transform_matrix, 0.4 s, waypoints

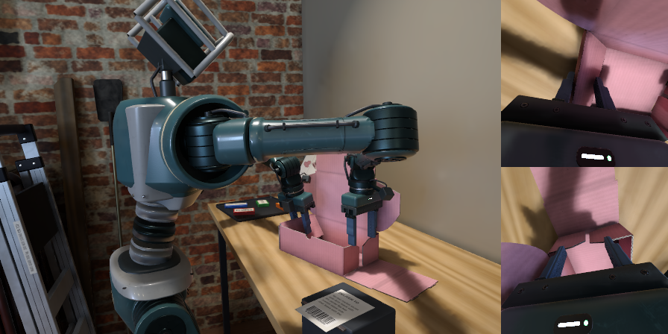R 462 -196 85, 2 0 -100, -99 -15 -2, 71. L 423 19 55, 25 2 -97, 18 -98 2, 37. Base. Camera -169 -824 404, 44 89 -14, 89 -45 -4
right matrix: 0.151 -0.988 0.017 0.462 -0.989 -0.151 0.004 -0.196 -0.002 -0.017 -1.000 0.085; gripper: 0.071
left matrix: 0.952 0.178 0.247 0.423 0.179 -0.984 0.020 0.019 0.247 0.025 -0.969 0.055; gripper: 0.037
base: 0.000 0.000 0.000

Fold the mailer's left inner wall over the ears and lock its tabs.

right matrix: 0.154 -0.988 0.001 0.460 -0.988 -0.154 0.004 -0.197 -0.004 -0.001 -1.000 0.075; gripper: 0.072
left matrix: 0.891 0.177 0.419 0.430 0.160 -0.984 0.075 0.031 0.426 0.001 -0.905 0.023; gripper: 0.036
